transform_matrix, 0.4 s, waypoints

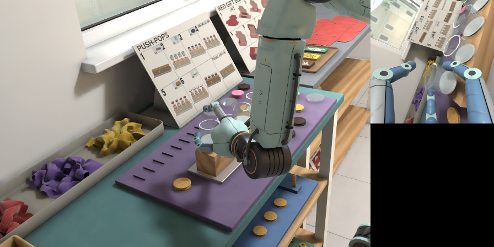R 409 263 148, 85 -49 -18, -15 10 -98, 61, tips 0 -45 147, 32 14 147, -32 14 147. Base. Camera -99 985 651, 55 -68 -48, -81 -58 -10
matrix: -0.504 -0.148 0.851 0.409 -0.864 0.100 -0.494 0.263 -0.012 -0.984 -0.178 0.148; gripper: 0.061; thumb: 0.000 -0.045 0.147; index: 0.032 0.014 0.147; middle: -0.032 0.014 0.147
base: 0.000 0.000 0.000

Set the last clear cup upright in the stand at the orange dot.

matrix: -0.503 -0.149 0.852 0.409 -0.864 0.101 -0.493 0.263 -0.012 -0.984 -0.180 0.124; gripper: 0.045; thumb: 0.000 -0.046 0.147; index: 0.013 0.012 0.142; middle: -0.013 0.012 0.142
